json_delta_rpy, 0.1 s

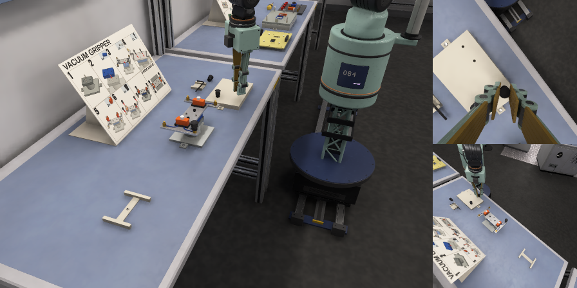R 633 -402 78, -1 0 -100, 70 71 -1, 20. Base. Camera 1777 -49 682, -75 -29 -59, -36 93 0

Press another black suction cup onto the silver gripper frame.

{"arm": {"grip": 0.00}}
